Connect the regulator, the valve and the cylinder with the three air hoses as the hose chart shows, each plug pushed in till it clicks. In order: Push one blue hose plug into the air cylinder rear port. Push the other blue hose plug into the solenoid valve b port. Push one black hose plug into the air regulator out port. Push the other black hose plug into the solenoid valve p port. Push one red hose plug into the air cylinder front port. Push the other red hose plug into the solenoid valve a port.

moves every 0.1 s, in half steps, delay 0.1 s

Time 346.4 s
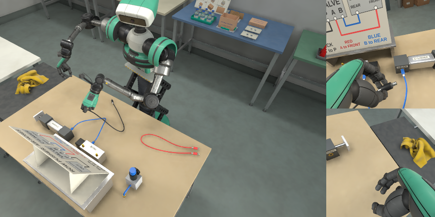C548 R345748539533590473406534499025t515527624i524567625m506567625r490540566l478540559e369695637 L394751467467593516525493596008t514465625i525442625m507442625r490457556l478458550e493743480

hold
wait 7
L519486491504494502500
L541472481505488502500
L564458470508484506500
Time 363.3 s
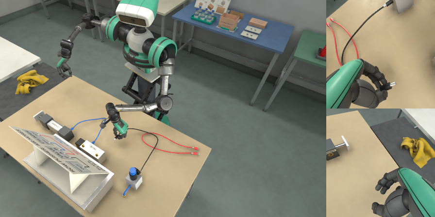C548 R345748539533590473406534499025t515527624i524567625m506567625r490540566l478540559e369695637 L442783439466593511414464537009t514465624i524441625m506441625r490457556l478458551e514744477

hold
hold
hold
L491504487
L480510471
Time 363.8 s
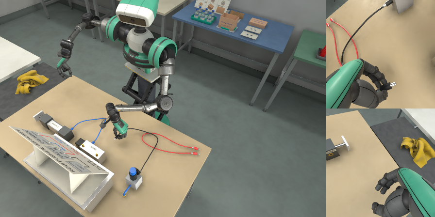C548 R345748539533590473406534499025t515527624i524567625m506567625r490540566l478540559e369695637 L442783438466593511414464537009t514465624i524441625m506441625r490457556l478458551e513743476

L472512461497502501500
L469512457t503483494i498508497m499509496
L469512457t504481493i498509497
L471510458498502499500t504479492i498510496m499511495
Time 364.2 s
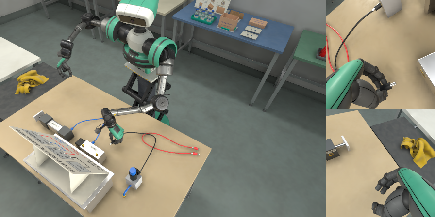C548 R345748539533590473406534499025t515527624i524567625m506567625r490540566l478540559e369695637 L435786429466593511415464538009t514464624i524441625m506441625r490457556l478458551e505740474

L474506464
L477502468m500510495
L482498472
L484498477
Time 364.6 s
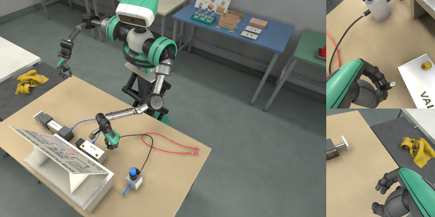C548 R345748539533590473406534499025t515527624i524567625m506567625r490540566l478540559e369695637 L430787422466594511415465539008t515464624i524441625m506441625r490457556l478458551e497736472

L490500482
L492500488t503482493i498509497m499508496
L493498490t503485495i499507498m499507497
L494498493
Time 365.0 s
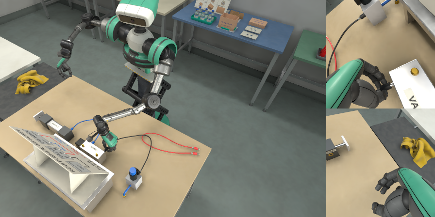C548 R345748539533590473406534499025t515527624i524567625m506567625r490540566l478540559e369695637 L429787418466594511415465539009t515464624i524441625m506441625r490457556l478458551e494734471

L496498494
L496498494
Li498508497m500508496
Lt504482494i498509497m500509496
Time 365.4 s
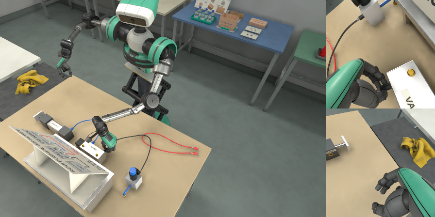C548 R345748539533590473406534499025t515527624i524567625m506567625r490540566l478540559e369695637 L428787418467594511415465539009t514465624i524441625m506441625r490457556l478458551e492734471

Lt504480492i498510496m500510495
L499500497t504479492
hold
L496500494
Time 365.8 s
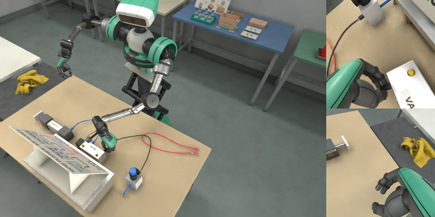C548 R345748539533590473406534499025t515527624i524567625m506567625r490540566l478540559e369695637 L428788418467594511415465539008t514464624i524441625m506441625r490457556l478458551e493734471

L493498492
L492498494
hold
hold
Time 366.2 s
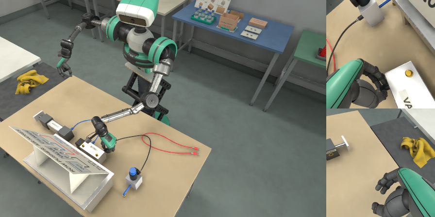C548 R345748539533590473406534499025t515527624i524567625m506567625r490540566l478540559e369695637 L427788417467594511415465539008t514464624i524441625m506441625r490457556l478458551e491733471

hold
L491500496
L486500492
L484500491
L483498488t506480492i498511496m499512494
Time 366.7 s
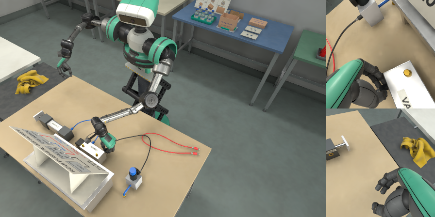C548 R345748539533590473406534499025t515527624i524567625m506567625r490540566l478540559e369695637 L427788417467594511414465539008t514463624i524440625m506440625r490457556l478458551e489732471

L483496488
L482496487t504479492m500510496
L483494488
L484494486
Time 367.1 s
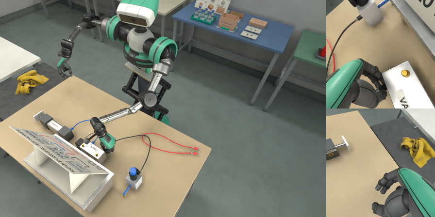C548 R345748540533590473406534499025t515527624i524567625m506567625r490540566l478540559e369695637 L426788416467594511414466538008t513462623i524440625m505439625r490457556l478458551e488731471

L484496491
L484494493
L483492490
hold
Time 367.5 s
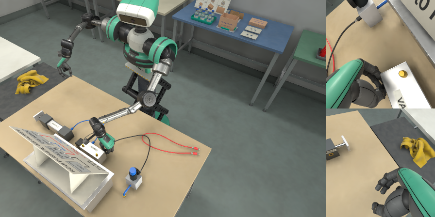C548 R345748540533590473406534499025t515527624i524567625m506567625r490540566l478540559e369695637 L426787416468594511414466538008t513461623i524438626m505438626r490457556l478458551e487730471

L486494487
L489496486
L489496486496500505500
hold
